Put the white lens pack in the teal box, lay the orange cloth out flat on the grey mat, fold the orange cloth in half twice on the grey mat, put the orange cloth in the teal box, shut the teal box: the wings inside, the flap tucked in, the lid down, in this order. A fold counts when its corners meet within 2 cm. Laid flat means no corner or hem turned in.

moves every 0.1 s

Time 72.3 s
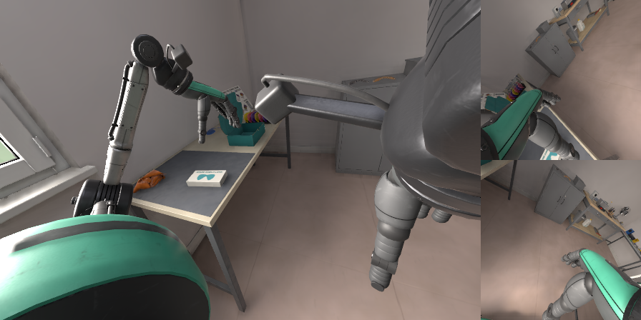C528 R536549280500600500575500566096t515488623i521606624m504606625r487607622l472604602e589521221 L480534357500600500424500434096t515512623i521394624m504394625r487393622l472396602e414552319 E550520

hold
B501500501
B505500503
L500500500 B510500506
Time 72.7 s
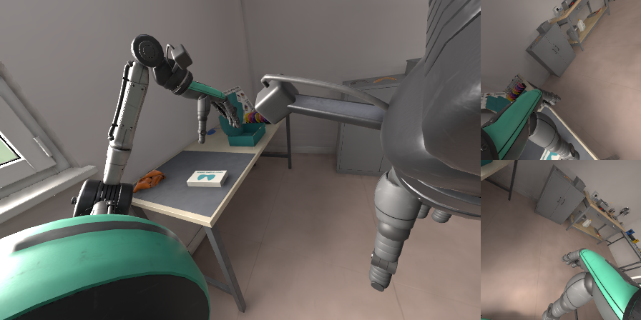C528 R536549280500600500575500566096t515488623i521606624m504606625r487607622l472604602e589521221 L480534357500600500424500434096t515512623i521394624m504394625r487393622l472396602e415552319 E550520

B515500510
B519500513
B523500515
B527501518
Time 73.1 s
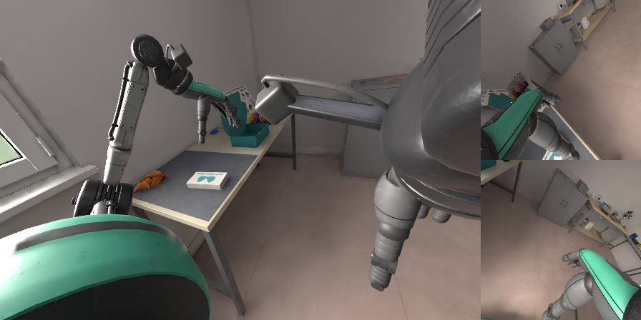C528 R536549280500600500575500566096t515488623i521606624m504606625r487607622l472604602e588521220 L480534357500600500425500434096t515512623i521394624m504394625r487393622l472396602e414552319 E550520

B531501521
B535501522
B537501524
B539501526
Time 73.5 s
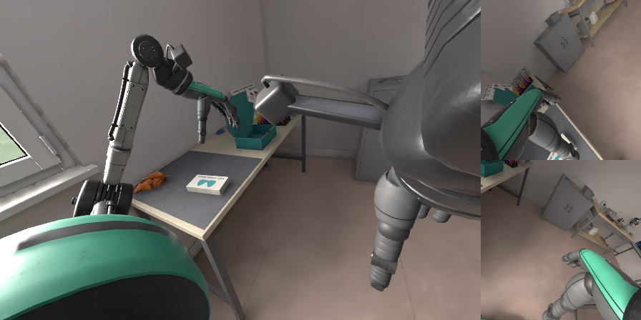C528 R536549280500600500575500566096t515488623i521606624m504606625r487607622l472604602e587521219 L480535357500600500425500434096t515512623i521394624m504394625r487393622l472396602e414552318 E550520

B540500527
B541501527
B542501527
B542501527
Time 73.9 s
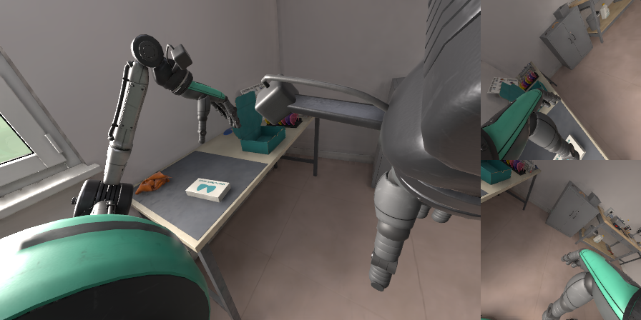C528 R536549280500600500575500566096t515488623i521606624m504606625r487607622l472604602e587521219 L480534357500600500425500434096t515512623i521394624m504394625r487393622l472396602e414552318 E550520

B540501527
B538501525
B537501524
B534501522
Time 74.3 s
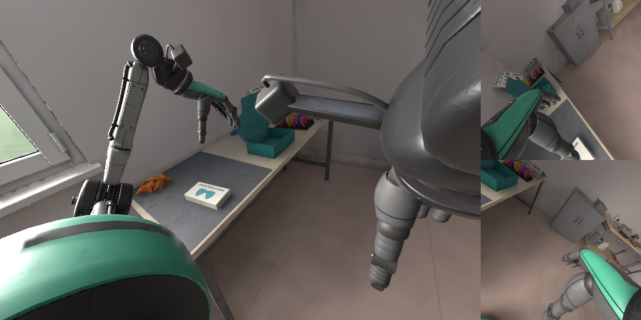C528 R536549280500600500575500566096t515488623i521606624m504606625r487607622l472604602e587521219 L480534357500600500425500434096t515512623i521394624m504394625r487393622l472396602e414552318 E550520

B531500520
B527500518
B524500516
B519500513
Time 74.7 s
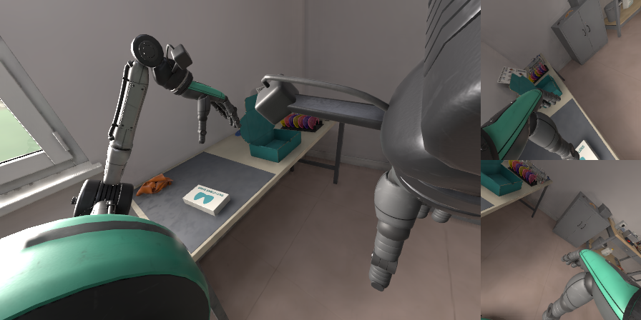C528 R536549280500600500575500566096t515488623i521606624m504606625r487607622l472604602e588521220 L480535357500600500425500434096t515512623i521394624m504394625r487393622l472396602e414552319 E550520

R499499499 B514500509
B509500506
B505500503
B503500503
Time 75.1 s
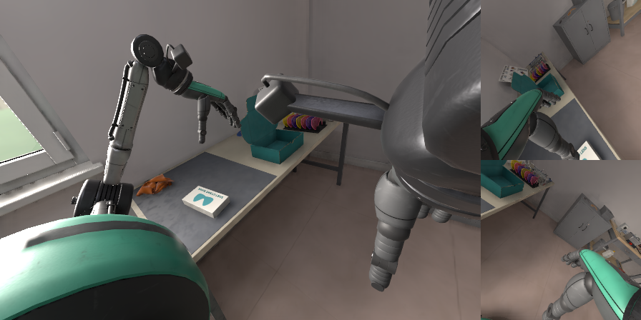C528 R536549280500600500575500566096t515488623i521606624m504606625r487607622l472604602e588521221 L480535357500600500425500434096t515512623i521394624m504394625r487393622l472396602e414552319 E550520

B503498507
B506496513
B510495520
B513494527
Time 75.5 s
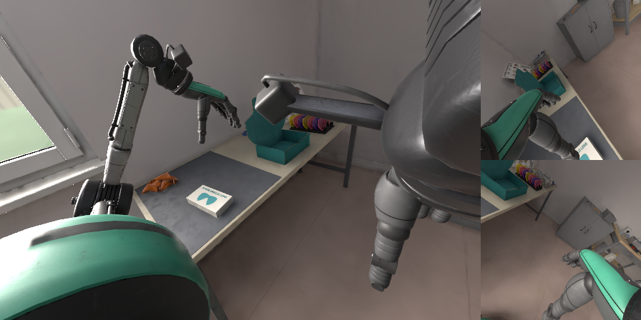C528 R536549280500600500575500566096t515488623i521606624m504606625r487607622l472604602e588521220 L480534357500600500425500434096t515512623i521394624m504394625r487393622l472396602e415552320 E550520

B516492533
B519491539
B522490545
B524488550
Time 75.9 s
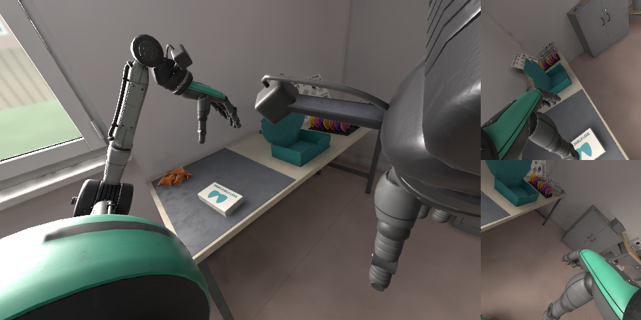C528 R536549280500600500575500566096t515488623i521606624m504606625r487607622l472604602e587521219 L480534357500600500425500434096t515512623i521394624m504394625r487393622l472396602e415552320 E550520

B527487555
B530486561
B532485565
B534484569
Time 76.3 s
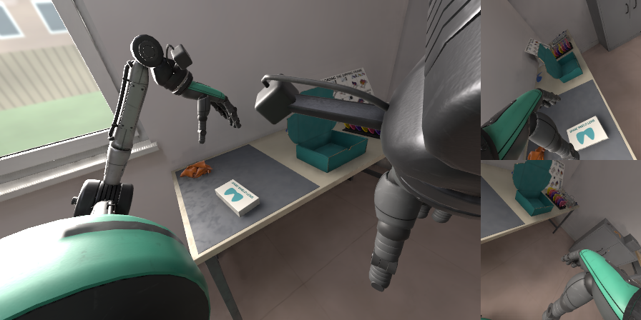C528 R536549280500600500575500566096t515488623i521606624m504606625r487607622l472604602e587521218 L480534357500600500425500434096t515512623i521394624m504394625r487393622l472396602e415552320 E550520

B536484573
B537484576
B539483578
B540482581
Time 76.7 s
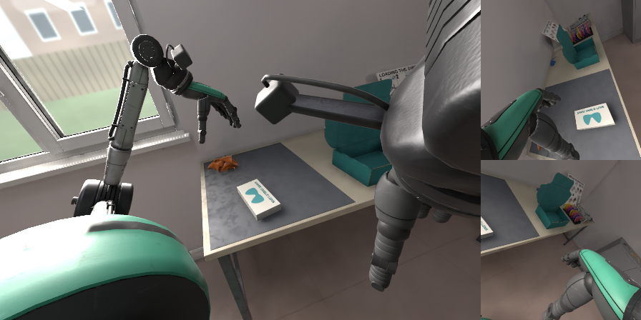C528 R536549280500600500575500566096t515488623i521606624m504606625r487607622l472604602e587521217 L480534357500600500425500434096t515512623i521394624m504394625r487393622l472396602e416552321 E550520

B541482583
B541482583
B542481584
B542481584
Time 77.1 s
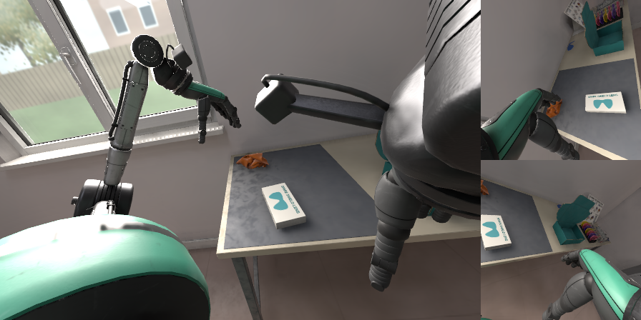C528 R536549280500600500575500566096t515488623i521606624m504606625r487607622l472604602e586521217 L480534357500600500425500434096t515512623i521394624m504394625r487393622l472396602e415552321 E550520

B542482584
B541482583
B540482582
B540483580
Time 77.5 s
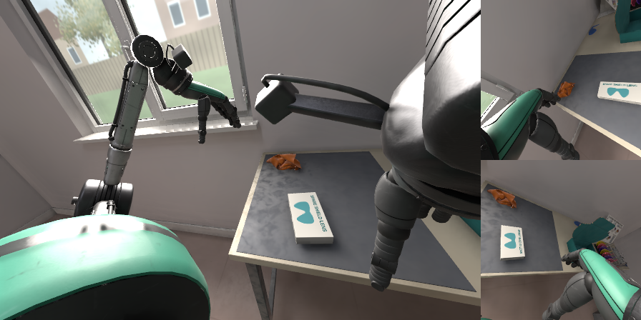C528 R536549280500600500575500566096t515488623i521606624m504606625r487607622l472604602e586521217 L480534357500600500425500434096t515512623i521394624m504394625r487393622l472396602e415552321 E550520

B539483577
B537483574
B535484571
B533485567
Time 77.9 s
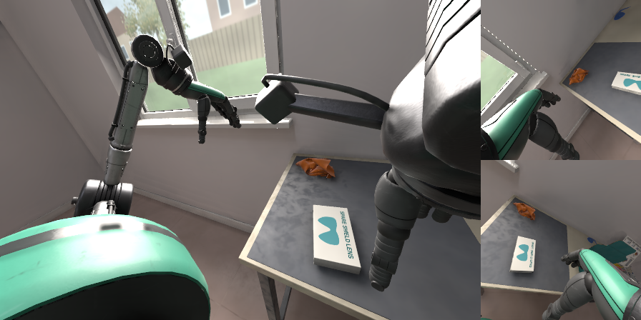C528 R536549280500600500575500566096t515488623i521606624m504606625r487607622l472604602e587521218 L480534357500600500424500434096t515512623i521394624m504394625r487393622l472396602e415552320 E550520

B530486563
B528487558
B526488553
B524489548
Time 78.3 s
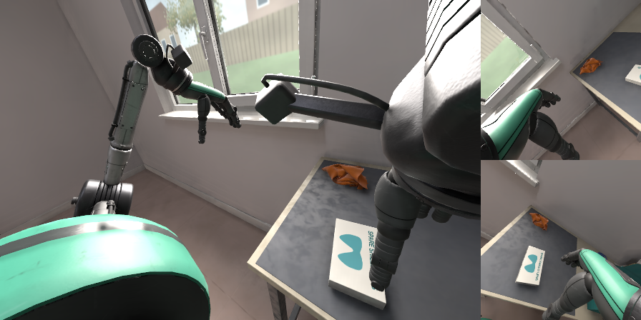C528 R536549280500600500575500566096t515488623i521606624m504606625r487607622l472604602e587521219 L480534357500600500425500434096t515512623i521394624m504394625r487393622l472396602e415552320 E550520

B521490542
B518491536
B514493530
B511494524
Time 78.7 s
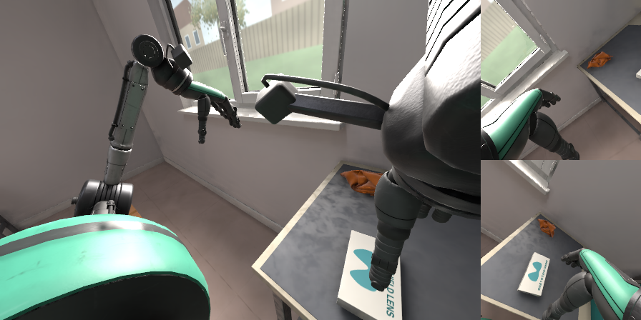C528 R536549280500600500575500566096t515488623i521606624m504606625r487607622l472604602e588521220 L480535357500600500424500434096t515512623i521394624m504394625r487393622l472396602e414552319 E550520

B508496518
B505497511
hold
hold
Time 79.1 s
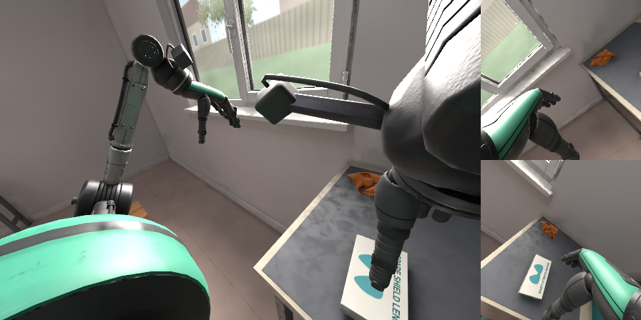C528 R536549280500600500575500566096t515488623i521606624m504606625r487607622l472604602e588521221 L480535357500600500425500434096t515512623i521394624m504394625r487393622l472396602e414552319 E550520

hold
hold
hold
hold
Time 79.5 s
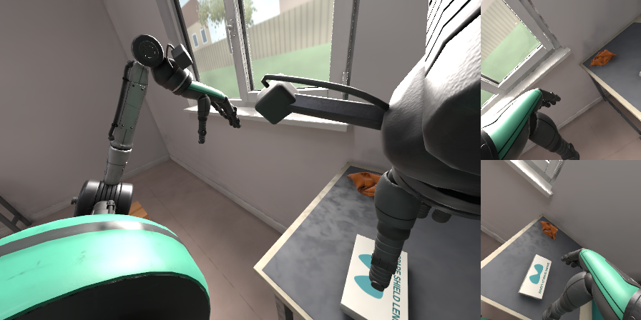C528 R536549280500600500575500566096t515488623i521606624m504606625r487607622l472604602e588521221 L480535357500600500425500434096t515512623i521394624m504394625r487393622l472396602e414552319 E550520

hold
hold
E492502
E469509
E436519
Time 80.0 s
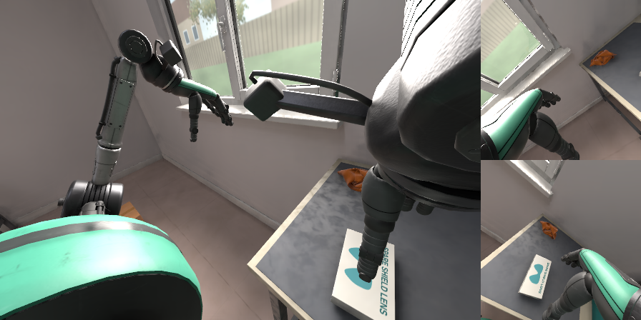C530 R532548282500600500571500571096t515488623i521606624m504606625r487607622l472604602e589520227 L471534355500600500429500429096t515512623i521394624m504394625r487393622l472396602e408551313 E546521

E403529
E381536
E374538
E385535
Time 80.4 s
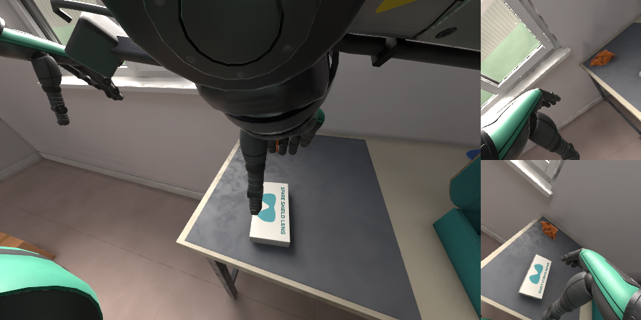C543 R502543292500600500529500596096t515488623i521606624m504606625r487607622l472604602e578515270 L414529327500600500471500404096t515512623i521394624m504394625r487393622l472396602e378546260 E517530

E411527
E447516
hold
hold
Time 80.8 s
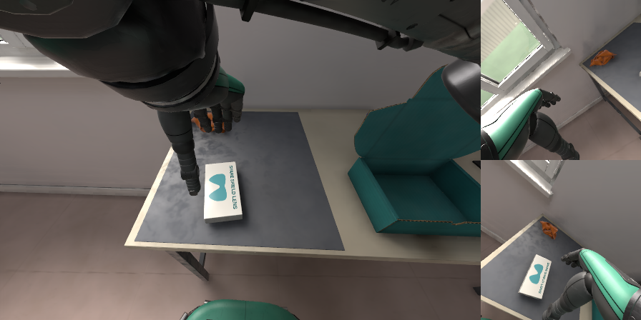C547 R486541291500600500506500600096t515488623i521606624m504606625r487607622l472604602e565513288 L392527305500600500494500400096t515512623i521394624m504394625r487393622l472396602e373544232 E504534

hold
hold
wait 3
R499501499499500500500
R498504497497499501500
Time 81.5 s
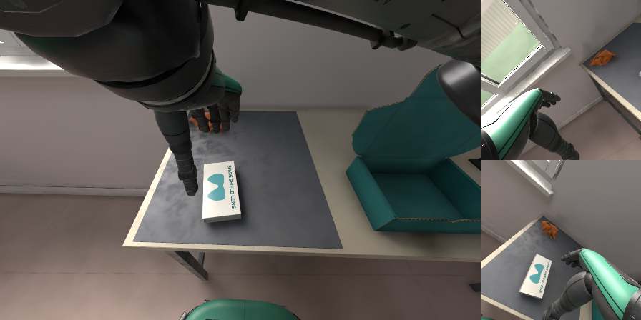C548 R486542291500600499505501600096t515488623i521606624m504606625r487607622l472604602e565513288 L392527305500600500494500400096t515512623i521394624m504394625r487393622l472396602e373544231 E503534

R496508494494499503500e503502500
R494511490491498504500e505501500
R492514486487498505500e505503500
R490517482483498507500e506507501
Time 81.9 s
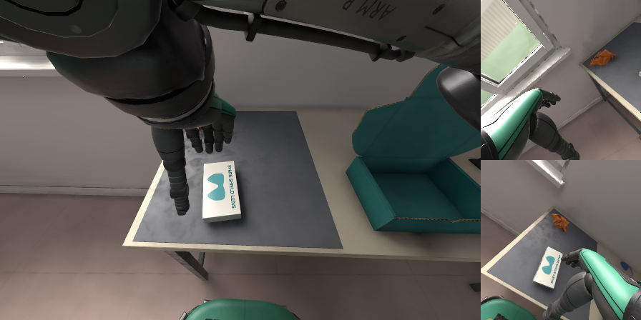C547 R482547286493598482502518598096t515488623i521606624m504606625r487607622l472604602e566515288 L392527305500600500494500400096t515512623i521394624m504394625r487393622l472396602e373545231 E503534

R488516478480499509500e508506500
R486517473476500511500e508509501
R484513469473501512500e509507500
R483510465469504513500e510510500
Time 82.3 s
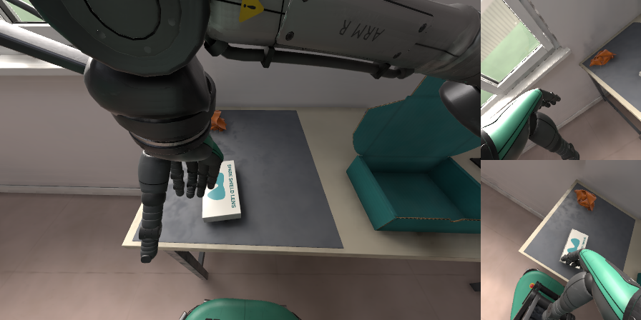C548 R475553271478583448497553585096t515488623i521606624m504606625r487607622l472604602e569517288 L392527304500600500494500400096t515512623i521394624m504394625r487393622l472396602e373544231 E503534

R482501463466507515500e511510499
R480495463463510515500e513512499
R478486468459513515500e512513499
R476476476456517515500e514513498
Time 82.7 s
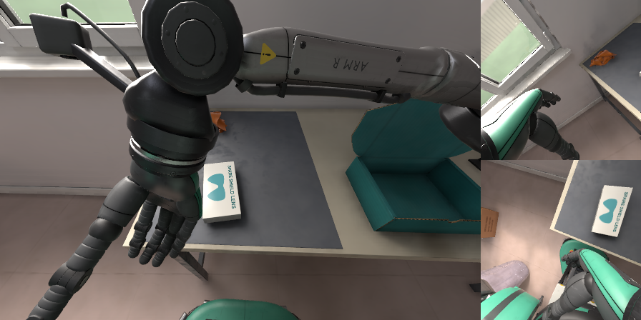C548 R465548255453535419492590544096t515488623i521606624m504606625r487607622l472604602e574522288 L392527305500600500494500400096t515512623i521394624m504394625r487393622l472396602e373544231 E503534

R475469487453522515500e515516498
R475463502451526513500e515515497
R477463521449529511500e515516496
R479467540447533509500e516516495
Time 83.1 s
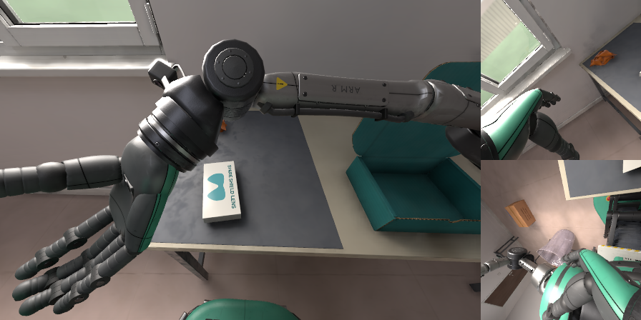C548 R453530260422469445479595477096t515488623i521606624m504606625r487607622l472604602e580528287 L392527304500600500494500400096t515512623i521394624m504394625r487393622l472396602e373544231 E503534

R484478558446536506500e516517494
R492493574445538503500e516517493
R501512585444539500500
R512534588444540496500
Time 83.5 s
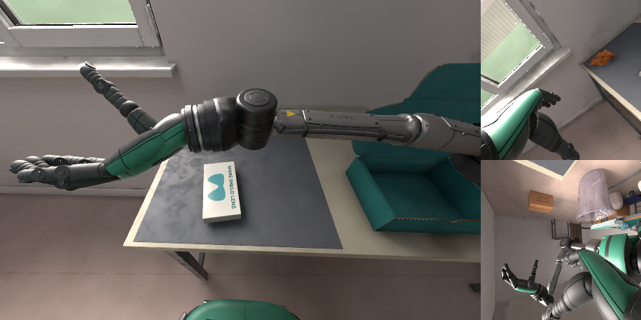C547 R450530296415456530449554433096t515488623i521606624m504606625r487607622l472604602e586536284 L392527305500600500494500400096t515512623i521394624m504394625r487393622l472396602e373544231 E503534

R522551583444540494500
R529560571446538493500e511510493
R530557554449534493500
R525546537452528495500e501507499
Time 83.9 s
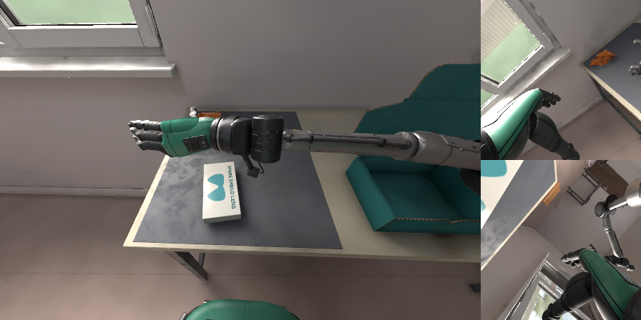C547 R463556326445512583417510444096t515488623i521606624m504606625r487607622l472604602e590540282 L392527305500600500494500400096t515512623i521394624m504394625r487393622l472396602e373544231 E503534

R517528525457524499500e496508502
R511515516461520499500e492505504
R510509510465517498500e491502504
R512510503467515496500e493502503
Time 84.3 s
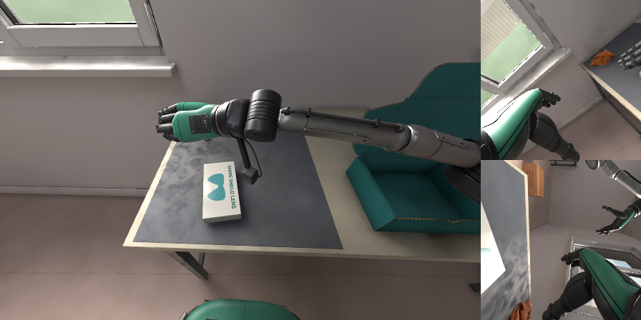C548 R469565332470560574405487472096t515488623i521606624m504606625r487607622l472604602e588542283 L392527305500600500494500400096t515512623i521394624m504394625r487393622l472396602e373544231 E503534

R515512496468512494500e494502503
R516511490470509493500e496502502
R516510484472506492500
R515507480474504492500e496501501
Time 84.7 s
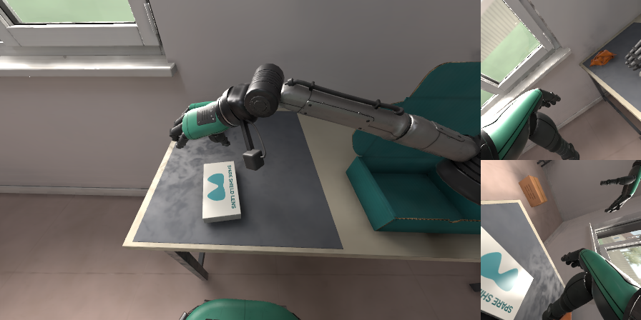C548 R477571326486589543401490490096t515488623i521606624m504606625r487607622l472604602e586542284 L392527304500600500494500400096t515512623i521394624m504394625r487393622l472396602e373544231 E503534

R514504479476502492500
R513502478479500493500
R513499480482498494500e498503501
R512497482484498495500
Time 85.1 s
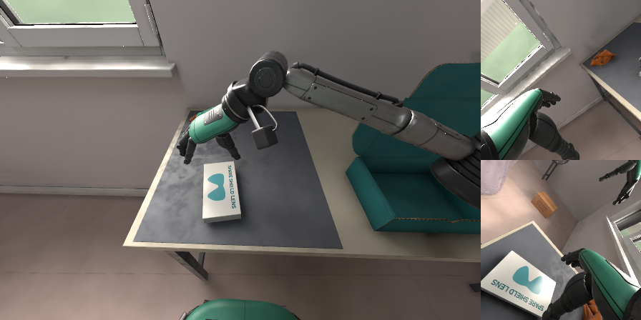C548 R483572316496599514400497491096t515488623i521606624m504606625r487607622l472604602e585543284 L392527305500600500494500400096t515512623i521394624m504394625r487393622l472396602e373544231 E503534

R509497484487498496500
R507497487490498497500
R506497491493498497500
R504498495496499498500
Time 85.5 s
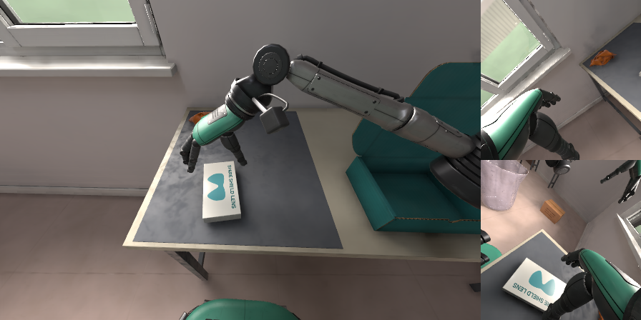C548 R486570310500600501401500488096t515488623i521606624m504606625r487607622l472604602e585543284 L392527304500600500494500400096t515512623i521394624m504394625r487393622l472396602e373544231 E503534

hold
hold
R499504499
R499508499
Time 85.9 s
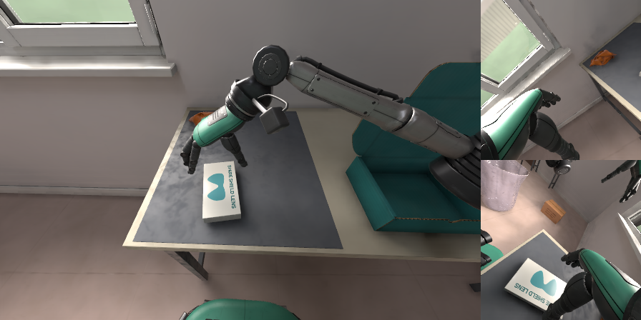C548 R486572310500600500401500488096t515488623i521606624m504606625r487607622l472604602e585543284 L392527304500600500494500400096t515512623i521394624m504394625r487393622l472396602e373544231 E503534

R500512499
R502516499
R501520498
R500522498
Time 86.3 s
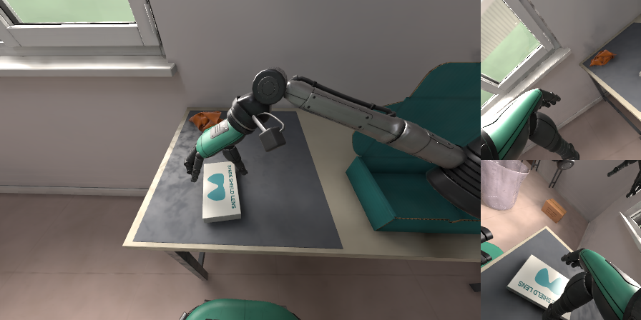C548 R486579309500600500401500488096t515488623i521606624m504606625r487607622l472604602e585547283 L392527304500600500494500400096t515512623i521394624m504394625r487393622l472396602e373544231 E503534

R499524498500499500500
R499525498
R499523499
R500520499
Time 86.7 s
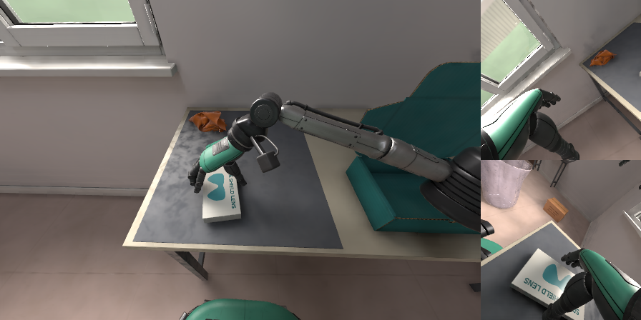C548 R486590308500600500401500487096t515488623i521606624m504606625r487607622l472604602e586552282 L392527304500600500494500400096t515512623i521394624m504394625r487393622l472396602e373544231 E503534

R500513499
R500508498
R500504499
hold
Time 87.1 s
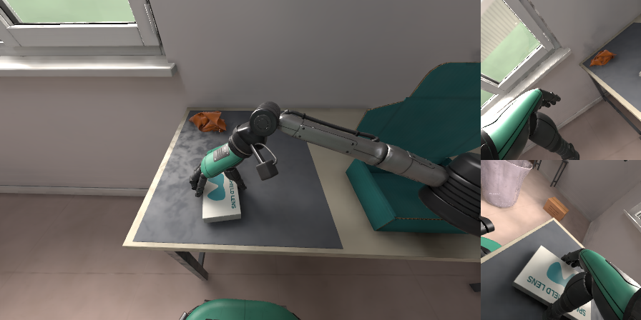C548 R486593308500600500401500487096t515488623i521606624m504606625r487607622l472604602e586554281 L392527304500600500494500400096t515512623i521394624m504394625r487393622l472396602e373544231 E503534

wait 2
Rt500504501i500495501m500495500r500495500l500497502
hold
Ri500495501m500495500r500495500l500497502
Rt500507500i500494500m500495500r500495500l500496502
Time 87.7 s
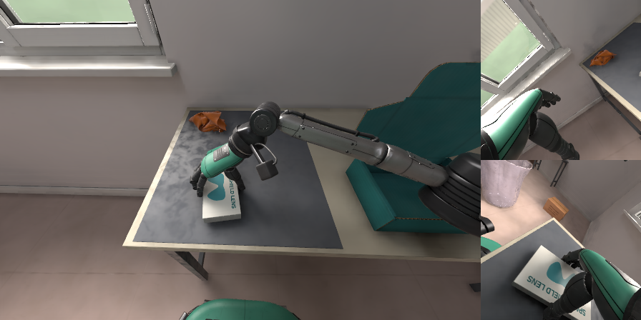C548 R486593308500600500401500487094t515492624i521600625m504602625r488602622l472602604e586554281 L392527304500600500494500400096t515512623i521394624m504394625r487393622l472396602e373544231 E503534

Rt500506500m500495500r500495500
Rt500506500i500496500m500495500r500495500l500497501
Rt499500500i500501500m500495500r500495500
Rm500499500r500495500
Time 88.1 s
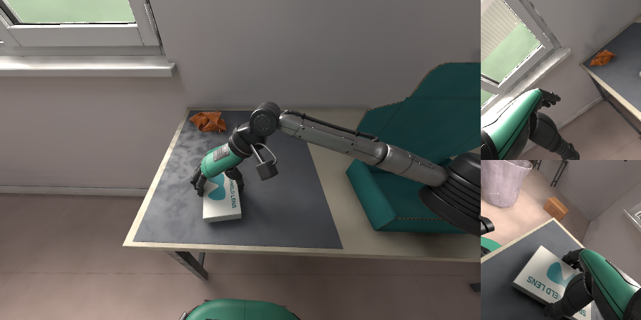C548 R486593308500600500401500487086t515496624i521597625m504597625r488596622l472597606e586554281 L392527304500600500494500400096t515512623i521394624m504394625r487393622l472396602e373544231 E503534

Rt500511501i500495500m500499500r500499500l500496502
Rt501521501i500490501m500498500r500499500l501495503
Rt501526501i500487501m500495500r500497500
Rt500522501m500493500r500495501
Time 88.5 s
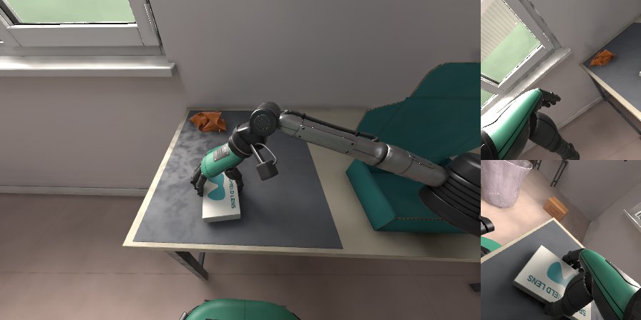C548 R486593308500600500401500487082t516499624i521596625m504597625r487596621l472593608e586554281 L392527304500600500494500400096t515512623i521394624m504394625r487393622l472396602e373544231 E503534

Rt499522500i500486501m500491500r500494501l500498501
R500496500500501500500l499500500
R500489500
R501479500500503500500
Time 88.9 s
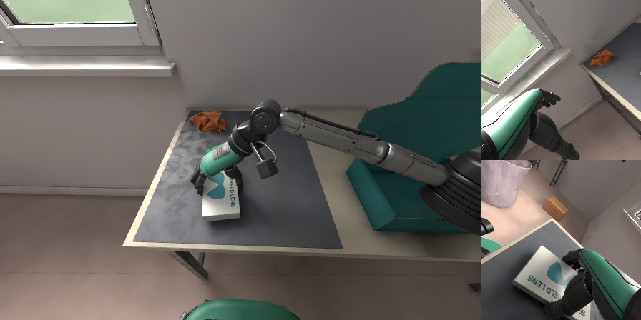C548 R486591308500600500401500488081t516499624i521595625m504595625r487595622l472591609e586553281 L392527304500600500494500400096t515512623i521394624m504394625r487393622l472396602e373544231 E503534

R501470500500504500500
R503468499500506500500
R506472498499508500500e509485499
R512477497500511501500
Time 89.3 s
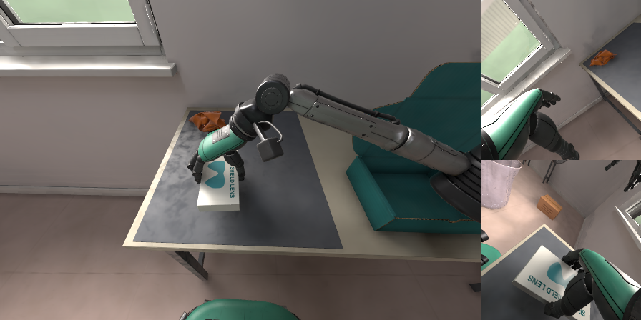C548 R488579308500600500400500497081t516499624i521595625m504595625r487595622l472591609e588548282 L392527305500600500494500400096t515512623i521394624m504394625r487393622l472396602e373544231 E503534

R517480496500514500500
R525483494500516500500
R532485493500516500500
R537488492499515500500
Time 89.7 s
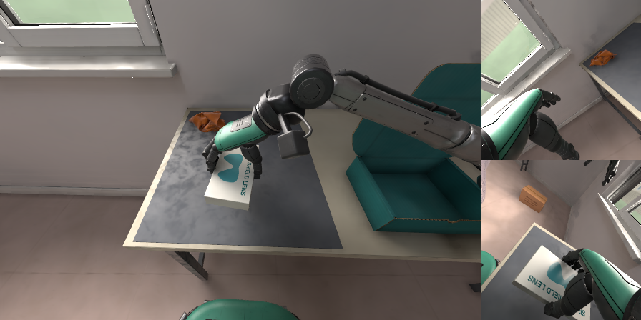C548 R498571306499600500402499520081t516499624i521595625m504595625r487595622l472591609e599544276 L392527305500600500494500400096t515512623i521394624m504394625r487393622l472396602e373544231 E503534

R541490493499515500500t498523500m500494500r501496500l500502499
R544492493500516499500e535490466
R546493492500516499500
R545494492499516500500
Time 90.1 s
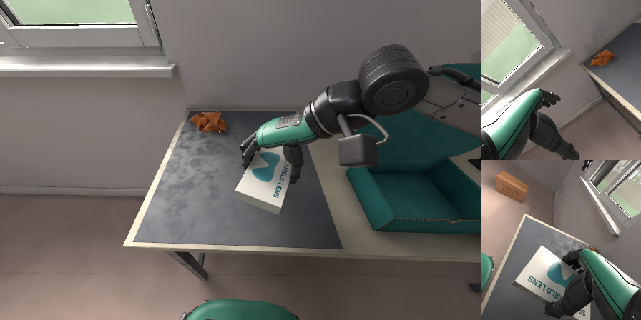C547 R517567303499600500410499543081t515499624i521595625m504595625r488595622l473590609e614540261 L392527305500600500494500400096t515512623i521394624m504394625r487393622l472396602e373544231 E503534

R543497493499516500500
R541497496500516499500
R539497497500515499500
R538496498499515500500
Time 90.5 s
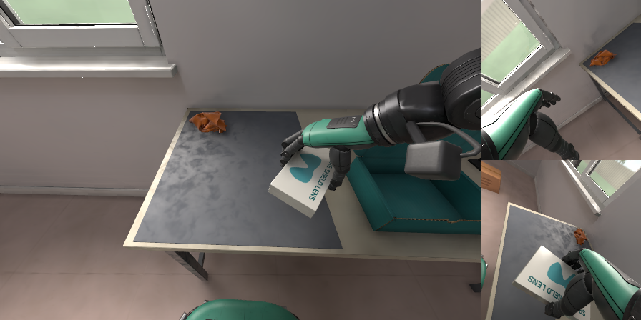C547 R535566301499600501423499564081t515499624i521595625m504595625r488595622l473590609e625536242 L392527305500600500494500400096t515512623i521394624m504394625r487393622l472396602e373544231 E503534

R537497498499516500500
R536497499500516499500
R536498500500516499500
R536499500500516500500
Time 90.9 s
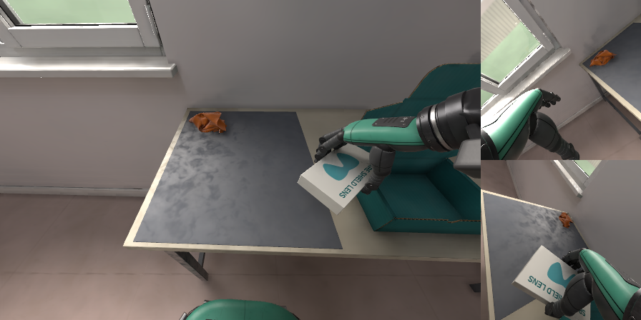C547 R551565300499600500441499580081t515499624i521595625m504595625r488595622l473590609e628532225 L392527305500600500494500400096t515512623i521394624m504394625r487393622l472396602e373544231 E503534

R536499499499516500500
R537499499499516500500
R537499501500516499500e499495472
R537499502500516499500t500523500i499487501m501493500l499504499
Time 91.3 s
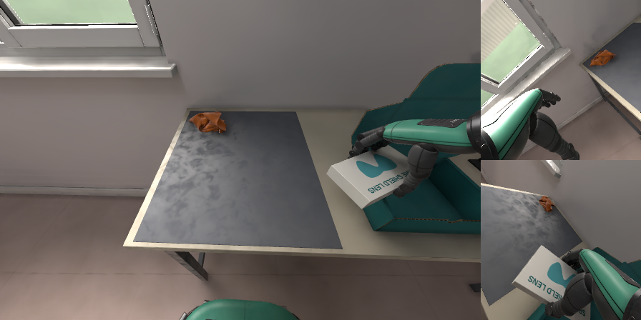C547 R567565300499600500462500593081t515499624i521595625m504595625r488595622l473590609e628528211 L392527305500600500494500400096t515512623i521394624m504394625r487393622l472396602e373544231 E503534

R538499502500515500500
R539500502500515500500
R539501501500516499500l500499500
R539502501500515499500
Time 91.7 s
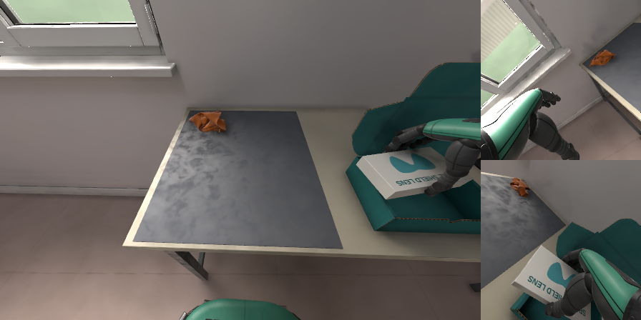C548 R584565301499600500485500599081t515499624i521594625m504595625r488595622l472593608e627525202 L392527304500600500494500400096t515512623i521394624m504394625r487393622l472396602e373544231 E503534

R539504502500512500500
R537507504500509500500
R532508505500507499500e499501496
R525508505500505499500
